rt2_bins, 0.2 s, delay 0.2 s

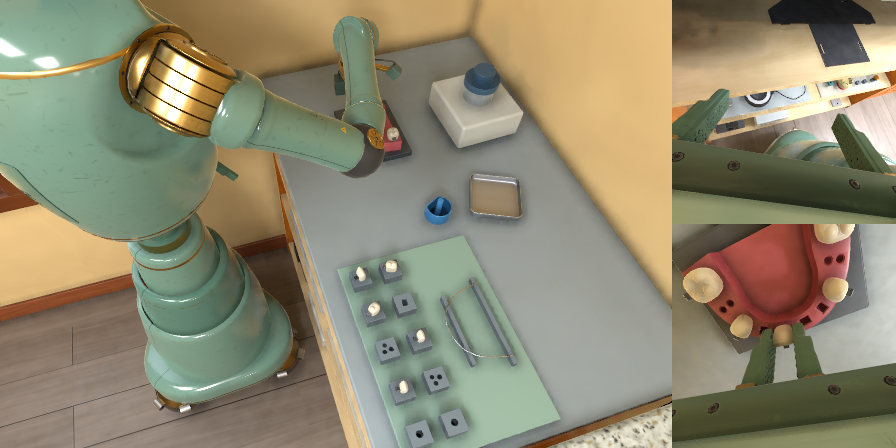R 460 -185 945, -1 -2 -100, -67 -74 2, 20. L 267 32 804, 32 -69 -65, -86 -50 11, 110. Base. Camera -229 -713 1787, 42 36 -83, 64 -77 -1

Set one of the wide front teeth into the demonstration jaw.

0 128 128 128 128 128 128 254 128 128 128 128 128 128 0 128 128 128
